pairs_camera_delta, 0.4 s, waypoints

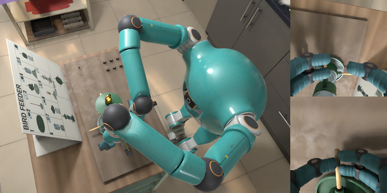R -52 77 1069, -19 20 96, 40 91 -11, 1, tips 0 -11 130, 12 8 131, -12 8 131. L -93 162 824, -7 46 88, -88 39 -28, 22, tips 0 20 130, 12 -19 131, -12 -19 131. Base. Camera 1019, 7 -47 -88

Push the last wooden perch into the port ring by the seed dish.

R: position x=-16 y=+6 z=-4 rotation rx=+0.0 ry=-0.1 rz=-0.1 grip=-1 thumb thumb_x=+0 thumb_y=+9 thumb_z=-5 index index_x=+0 index_y=-7 index_z=-4 middle middle_x=+0 middle_y=-7 middle_z=-4 | L: position x=+0 y=+0 z=+0 grip=-1 thumb thumb_x=+0 thumb_y=+0 thumb_z=+0 index index_x=+0 index_y=+0 index_z=+0 middle middle_x=+0 middle_y=+0 middle_z=+0 | base forward=+0 left=+0 turn_left=+0.0
